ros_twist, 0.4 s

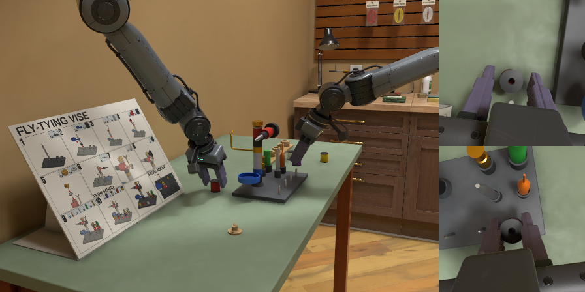R 253 -22 75, 33 33 -89, 71 -70 0, 25. L 266 232 32, 32 -34 -88, -73 -68 0, 44. Base. Camera -839 594 424, 92 -32 -24, -33 -94 -3

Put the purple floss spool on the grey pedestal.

right_twist: {linear: {x: 0.001, y: 0.001, z: -0.007}, angular: {x: 0.00, y: 0.00, z: 0.00}}
right_gripper: {position: 0.020}
left_twist: {linear: {x: 0.000, y: 0.000, z: 0.000}, angular: {x: 0.00, y: 0.00, z: 0.00}}
left_gripper: {position: 0.044}
cmd_vel: {linear: {x: 0.000, y: 0.000}, angular: {z: 0.000}}
